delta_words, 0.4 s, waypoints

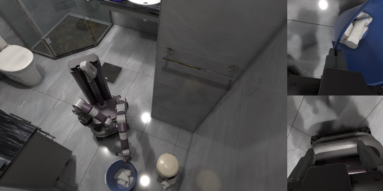R -304 1563 514, 0 100 0, -92 0 -39, 94. L -166 1682 261, -5 99 -15, -37 -16 -92, 5. Camera 1950, 0 87 50, 100 0 0

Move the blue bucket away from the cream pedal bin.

R right 0 L left 7 down 1 near 9 tipleft 1 close 5
